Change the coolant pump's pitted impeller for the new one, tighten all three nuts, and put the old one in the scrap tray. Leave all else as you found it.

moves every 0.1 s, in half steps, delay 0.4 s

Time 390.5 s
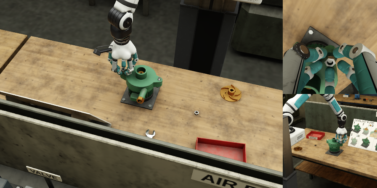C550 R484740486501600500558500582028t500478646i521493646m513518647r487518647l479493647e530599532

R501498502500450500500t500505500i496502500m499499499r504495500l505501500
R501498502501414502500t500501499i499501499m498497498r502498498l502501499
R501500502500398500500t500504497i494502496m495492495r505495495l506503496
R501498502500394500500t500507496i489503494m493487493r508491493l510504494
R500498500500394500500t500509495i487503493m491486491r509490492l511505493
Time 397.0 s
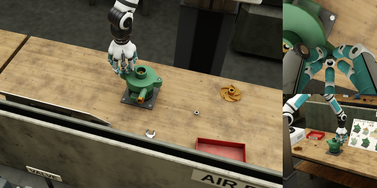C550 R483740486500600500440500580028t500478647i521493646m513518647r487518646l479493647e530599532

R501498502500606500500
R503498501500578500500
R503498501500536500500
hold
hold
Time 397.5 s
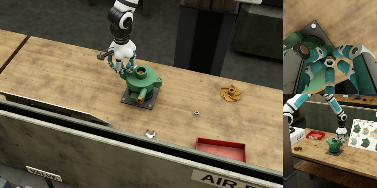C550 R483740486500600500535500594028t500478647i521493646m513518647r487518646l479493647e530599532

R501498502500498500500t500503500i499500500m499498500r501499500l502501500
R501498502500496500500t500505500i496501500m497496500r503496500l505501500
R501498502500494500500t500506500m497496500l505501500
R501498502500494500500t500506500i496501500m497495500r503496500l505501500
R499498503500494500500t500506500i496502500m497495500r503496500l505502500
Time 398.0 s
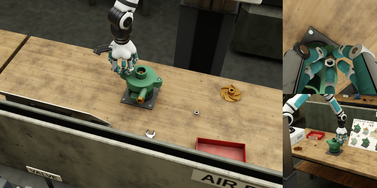C550 R484740486500600500558500581028t500478647i521493646m513518647r487518646l479493647e530599532

R499500503500486500500t500500499i496502500m497495500r503496500l505502500
R502500504500450500500i495502500m499499499r500499500l501500499
R502498504500414500500i495501500r500500499
R501498502500398500500t500506498i496501498m496495497r503496497l507503496
R501498502498394501500t500510496i492501494m494491495r506492494l512505494
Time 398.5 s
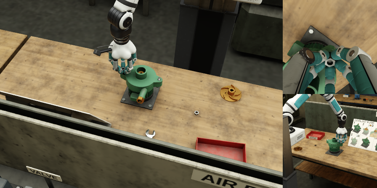C550 R483740486501600500553500585016t500485648i516495647m509513648r490513647l485495648e530599532

R503498501498394501500t500513495i488501492m492489494r508489493l515506493
R503498501500394500500m493489493
R501498502500394500500t500511495l513504493
R501498502500394500500i487500493m493488492
R503498501500394500500
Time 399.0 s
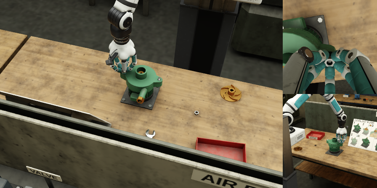C550 R483740486500600500473500596013t500484647i515497646m508511647r492511646l486495647e530599532

R503498501500392500500
R503498501500392500500
R503498501500394500500
R503498501500394500500
R501498502500394500500t500511494i487499493m493488493
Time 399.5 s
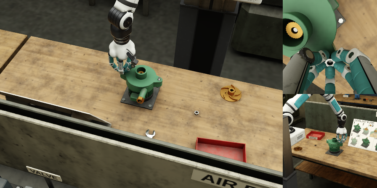C550 R483740486500600500405500530013t500485648i515497646m508511647r492511646l487496647e530599532

R501498502500394500500
R502498504500394500500
R502498504500394500500
R504498503500394500500
R504498503500394500500i486498493r506490494
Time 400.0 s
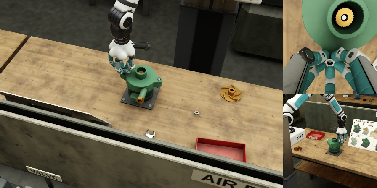C550 R483740486500600500423500436013t500485648i515497646m508511647r492511646l487496647e531599532

R504498503500394500500
R502498504500394500500
R502498504500394500500
R501498502500394500500m493490494r505490494l513502493
R501498502500394500500
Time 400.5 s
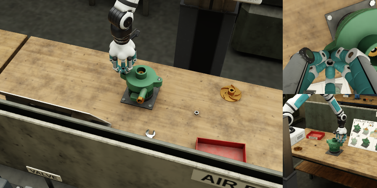C550 R483740486500600500512500401013t500485648i514496646m508511647r493511646l486496647e531599532

R501498502500394500500
R501498502500394500500
R501498502500394500500
R501496502500426500500
R501494502498468501500i487501493m493491494l514501493
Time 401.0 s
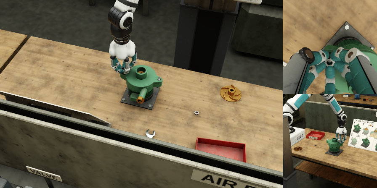C550 R484740486500600500590500456013t500484648i514496646m509511647r493511646l486496647e531599532

R501488502
R501484502
R501478502t500512493r504490494
R501476502
R501474502
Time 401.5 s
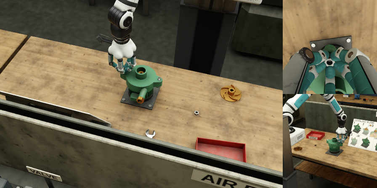C550 R484739486500600500598500519013t500484648i514496646m508511647r493511646l486496647e531599532

R501478502
R501484502
Ri486499493m495491495r505491495
hold
hold
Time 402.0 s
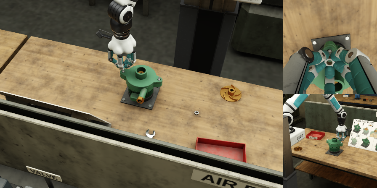C550 R484733486500600499598500518013t500484647i514496646m508511647r492510646l486495647e533595534

R487490500500510500500
R467484501500522500500
R436488501500532500500
R411496500500540500500
R397502500500546500500
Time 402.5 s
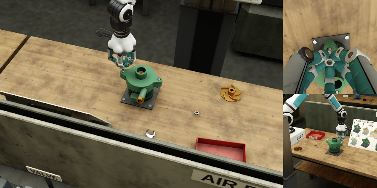C550 R483732486500600500598500518013t500484647i514496646m508511647r492511646l486495647e533595535

R394506500500550500500
R395518501501556502500
R402536500501562502500
R425564502500564500500
R450586503498562501500
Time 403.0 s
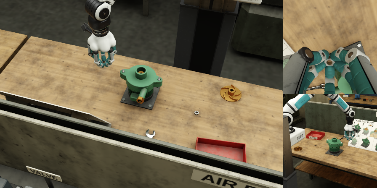C550 R462731486500600500598499482013t500484647i514496646m508511647r492511646l486495647e525602535

R476600501499556503500
R496604500499552503500
R506596499499544503500
R506582499499536503500
R502560499499522503500
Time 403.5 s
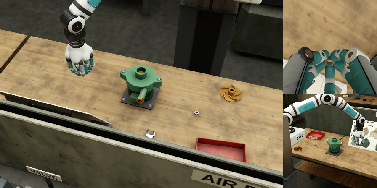C550 R441747486501600500573499432013t500484647i514496646m508511647r492511646l486495647e511624533

R503540501
R503518501t500513493i486499492m496492495r504491495
R503504501500500500500
hold
hold
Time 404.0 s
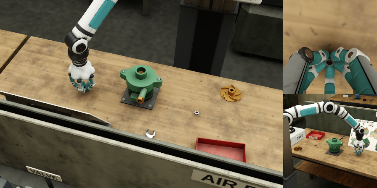C550 R441769486500600500547500412013t500484647i514496646m508511647r492511646l486495648e507642531

Rt500510495i489500494m496494497r503493496l510501495
Rt500503498i496500498m499498499r501498499l504501498
Rt500499500i500499500m501500500r500501500l499500500
Ri500499500m500501500
Rt500499500i500499500m501501500r499500500l499500500
Rt500499500i501499500m501501500r499500500l499499500
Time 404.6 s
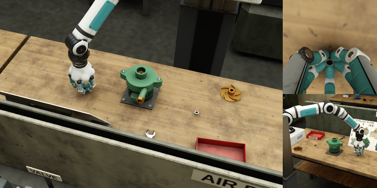C550 R441770486500600500547500412013t500484647i514496646m509511647r492511646l487495647e507644531

Rt500496500i503499500m502503500r498502500l497499500
Rt500493500i507497500m505508500r495506500l491497500
Rt500488500i511496500m508511500r494508500l487496500
Rt500485499i515494499m510515499r493510500l483495499
Rt500483499i517494499m511516499r492511500l482494499
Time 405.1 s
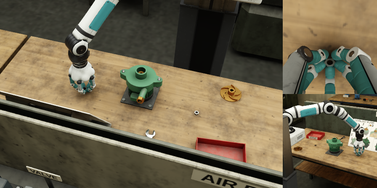C550 R441770486500600500547500412016t500483647i517495647m510512647r491512647l485495647e507644531

Rt500483499i518493499m511516499r490514500l482494499
Rt500484499i511496500m507510500r488516500l490497500
Rt500496501i504499501m501502501r490514500l498499501
Rt500504502i501500502m498498502r492510501
Ri500501502m498497502r497505501l503501502
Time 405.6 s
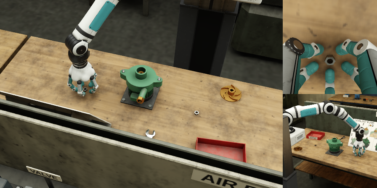C550 R441771486500600500547500412046t500467645i531490645m519526645r484522645l469490645e507644531

Rt500504500m498497501r503497501
Rt500501500i499501500m499498500r501498500l501501500
Rt500501500i497501500m499499500r502496500
Rr502496500
hold
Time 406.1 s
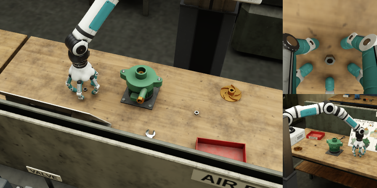C550 R441770486500600500547500412072t500459647i541486646m525534647r472539646l461487646e507644531

R504500503t500501500i498501500m499498500r501500500l502500500
R504498503m500499500r502498500l500499500
R501492502i498501500
R501484502t500499500l499500500
R501468502500506500500m500501500
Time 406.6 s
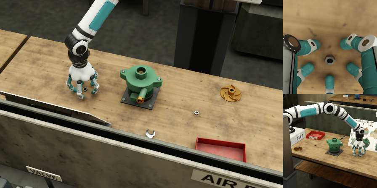C550 R441770486500600500547500412065t500460647i539487647m523532647r475534646l462488647e507644531

R501452502500514500500i501500500
R500428500500524500500i501500500
R502408499500530500500
R506394499500536500500
R515392499500540500500
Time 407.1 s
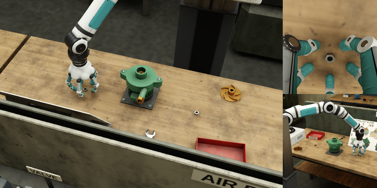C550 R441767486500600500546500411063t500460647i537488647m523531647r477532646l462488647e507642531

R537400497500544500500
R563416495500548500500
R587444494502546499500
R601470496502544499500
R609488494499540498500
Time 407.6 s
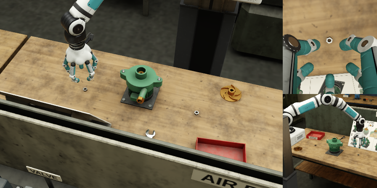C550 R442743485500600500518500402063t500460647i538488647m523532647r477532646l462488647e512623533

R611494493499538498500
R610496492501538497500
R608496492502536499500
R609498494500536500500
R606502496499536498500
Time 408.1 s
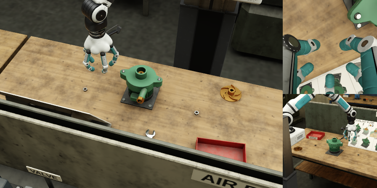C550 R464731483499600500476500403063t500460647i538488647m523532647r477532646l462488647e525602534

R583518496499532498500
R557534498499526498500
R530540501499516498500
R508536503
R499520503500500500500
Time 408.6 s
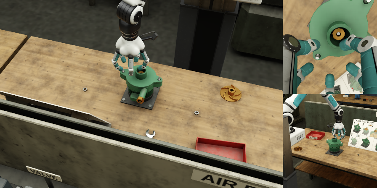C550 R494730481499600500444500417063t500460647i538488647m523532647r477532646l462488647e539592533

hold
hold
hold
Rt500502500i498500500m499498500r501499500l502500500
Rt500505500i495501500m497496500r502497500l505501500
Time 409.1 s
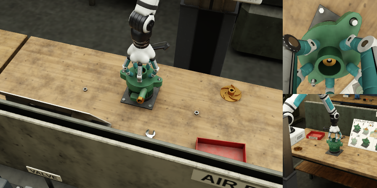C550 R502739480500600500434500425063t500460647i538488647m523532647r477532646l462488647e539595529

Rt500505500m497496500r502497500
Rt500505500i495502500m497496500r502497500l505502500
Rt500505500i495502500m497496500r502497500l505502500
Rt500505500i495502500m497496500r502497500l505502500
Rt500505500i495502500m497496500r502497500l505502500
Rt500500499i495502500m497496500r502497500l505502500
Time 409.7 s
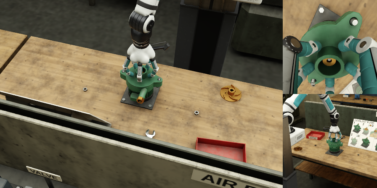C550 R501739480500600500434500425056t500464647i534489647m521529647r479529646l466489647e539595529

Rt500499500i500500499m500499500r502497501l500500499
R499500503i500500499r503497500l500500499
Rt500501500i497501499m498498499r500499500l503501499
Rt500511495i483505493m490486492r508489493l517505493
Rt500521490i470510484m482475484r516478485l529509485
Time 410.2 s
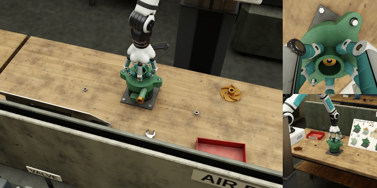C550 R502739480500600500434500425046t500468647i529491648m517524647r482525646l471491647e540595529

R501496502t500526486i463512476m478469476r521471478l536512477
R501492502l535511477
R501486502
R501478502
R501468502m479470477r520473479
R501462502
R501454502
R502458499
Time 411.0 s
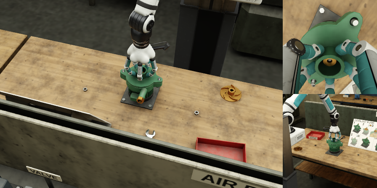C550 R502739481500600500434500425041t500471646i528491646m516523646r484523646l473491646e540595529

R503472501
hold
hold
hold
R484492513
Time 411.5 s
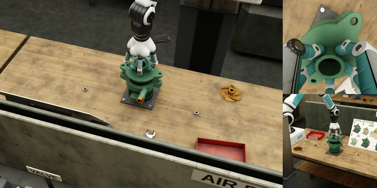C550 R502730480500600500434500425041t500471646i528491646m516523646r484523646l473492646e543590532

R466492526
R445492541
R430492553
R419490561
R416490565
R416492565
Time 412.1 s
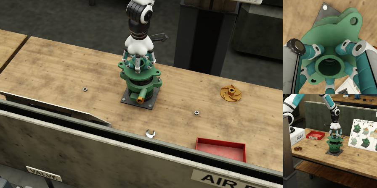C550 R498730483500600500434500425041t500471646i528491646m516523646r484523646l473492646e541590534

R416494565
R416492565
R419492566
R420492567
R420496567
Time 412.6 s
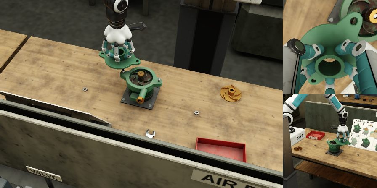C550 R477730499500600500434500425041t500471646i528491646m516523646r484523646l473492646e531592541

R421508565
R426524558
R440548546
R458570532
R478588518t500524487i464512475r520474480l535512476
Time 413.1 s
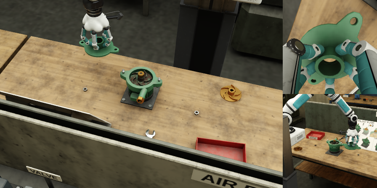C550 R454731517500600500434500425041t500471646i528491646m516523646r484523646l473492646e520597550

R493594508
R503586501
R506572499
R504548500
R503528501
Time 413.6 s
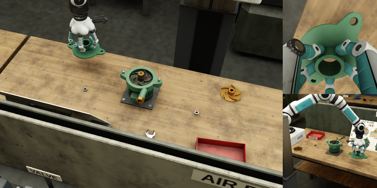C550 R439748528500600500434500425041t500471646i528491646m516523646r484523646l473492646e507613553

R503508501
hold
R503496501
hold
R503502501t500518491i471510483m484476484r515479486l528509483
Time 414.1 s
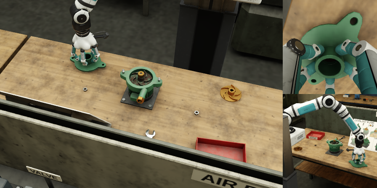C550 R439767528500600500434500425041t500471646i528491646m516523646r484523646l473492646e501626551

Rt500506498i489504496m494491496r506492497l510503496
Rt500499500i500500501m500500501r500500501l500500501
Ri501500500m500501500r500501500l499500500
hold
Rt500500499i500500499m500500499r500501499l500500499
Rt500498499i502499499m502502499r498502499l498499499
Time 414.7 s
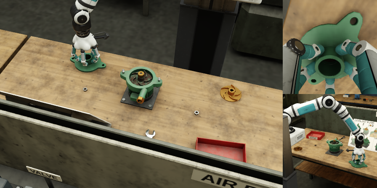C550 R439767528500600500434500425042t500470646i528491646m517523646r484523646l472492646e501626551

Rt500494500i506498500m505506500r496505500l494498500
Rt500493501i506498500m505506500r496505501l493497500
Rt500496501m503504500l496498500
Rt500500501i501499500m501501500
R503494501t500501500
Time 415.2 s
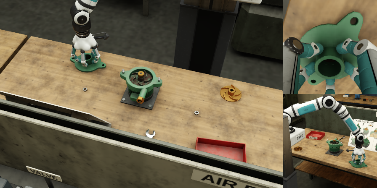C550 R439767528500600500434500425047t500468646i530490647m518525646r483525646l470491646e501627551

R501490502r499500500
R501484502
R503480501
R503474501
R504472500
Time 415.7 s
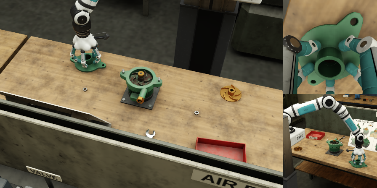C550 R439767528500600500434500425059t500463647i536488647m522530646r479530647l464488646e501627551

R503474501
R503480501
R503488501
hold
hold
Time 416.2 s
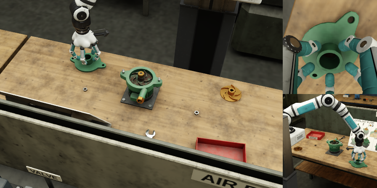C550 R439762528500600500434500425059t500463646i536488647m522530646r478530647l464488646e502622551

hold
hold
hold
R504496503
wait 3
R503480501500514500500t500503500i497501500m498498500r502497500l502501500
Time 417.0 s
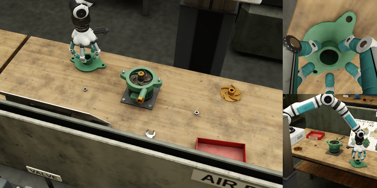C550 R439760528500600500434500425059t500463646i536488647m522530646r478530647l464488646e503621551

R504456500500532500500t500507500i493503500m496495500r504494500l506502500
R504428503500552500500t500509500i491503500m494492500l509503500
R504412500500568500500t500505500i495502500m497496500r503496500l505502500
R517416489500580500500t500504500i495502500m497496500r503496500l504501500
R535432476500586500500t500502499i496501499m498497499r502497499l502501499
R554452461500588500500t500510495i485505493m491487493r509488493l514504494
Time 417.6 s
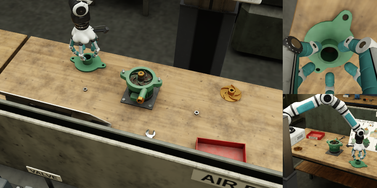C550 R440755528500600500426500433053t500466646i533489647m520528646r480528647l466489646e505617552

R569470450500588500500t500501500i499500500m499499500r501499500l502500500
R578484442499588498500t500503499i494502498m497496498r504495498l505501498
R586492439499588498500t500511495i485505492m491488492r510487492l514505492
R588496440500586500500t500497502i505498502m503504502r498504502l496499502
R588498440500584500500l492498505
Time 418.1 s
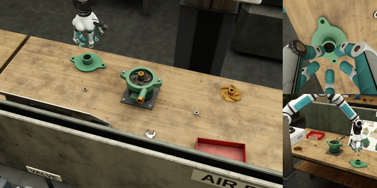C550 R446736523500600500400500500033t500475645i522493645m514519645r485520645l476492645e514603552

R587498441499584498500
R585500442497584499500m503504502
R584498440498584501500i502500501
R581498439500584500500
R581496439499584498500r499500500
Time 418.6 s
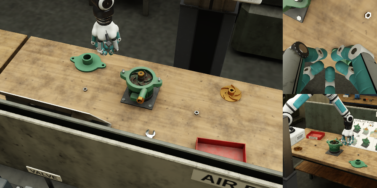C550 R468735506500600501431499573029t500476645i520493645m513518644r488517645l479493644e525596543

R578498442499582498500
R567506455500574500500
R551516468500562500500
R529524483497538499500
R511526495497514499500
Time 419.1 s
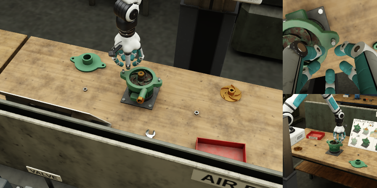C550 R491735489500600500503500600037t500473647i525492647m515521646r485522646l475492647e536593535

R502518504
R499506503500500500500
hold
hold
hold
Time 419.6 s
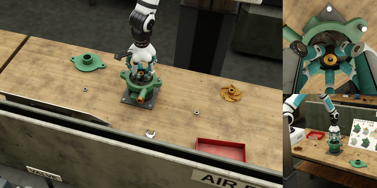C550 R502739481500600500547500588037t500473647i525492647m515521646r484521646l475492647e539595529

hold
hold
R498498501
hold
R499500503
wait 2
R501502502500498500500t500504500i496501500m499498500r502498500l503501500
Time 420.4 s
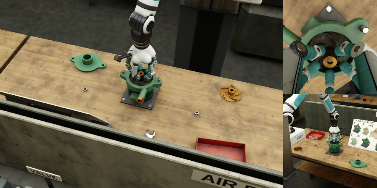C550 R502740481500600500547500588037t500473647i525492647m515521646r484521646l475492647e539595528

R501506502500496500500t500505500i495502500m498497500r503496500l505501500
R499504503500496500500t500505500i494502500m498496500
R499500503500496500500t500505500i494502500m497496500r503496500l505502500
R501500502500494500500t500505500i494502500m497496500r503496500l505502500
R501500502500484500500t500505500i494502499m497496500r503496500l505502500
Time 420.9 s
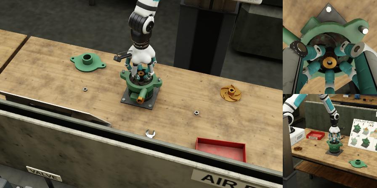C550 R502741481500600500546500589036t500474647i525492647m515521646r485521646l475492647e539596528

R502498504500450500500t500500499i498500499m497496500r500499500l500500499
R502500504500414500500t500504498i494501497m498497498r503496498l505502497
R502500504500398500500t500508496i489502494m495493495r507492495l511504494
R501498502500394500500t500513494i483504491m493490492r510488492l516506491
R502498504500394500500i482504490m492489492r510488491l517506491
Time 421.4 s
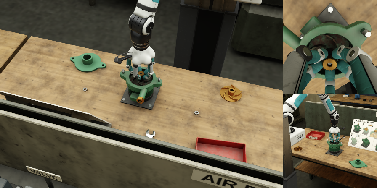C550 R501742481500600500539500592024t500481648i518495648m512516647r488516647l481494648e539596528

R500498504500394500500t500512494
R500498504500394500500m492489493r509488492l516506492
R500498504500394500500
R500498504500394500500
R500498504502394499500
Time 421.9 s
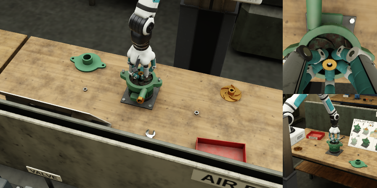C550 R501742481500600500452500588021t500482647i517495647m511515646r489515646l482494646e539596528

R500498504502394499500
R500498504500394500500
R500498504500394500500
R499500503500394500500
R499500503500394500500r508487492l515504491
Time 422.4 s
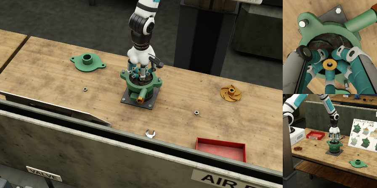C550 R502742481500600500400500507021t500482647i517495647m511514646r490515646l483494647e539596528

R499498503500394500500
R499498503500394500500
R499498503500394500500
R499498503500394500500
R499498503500392500500
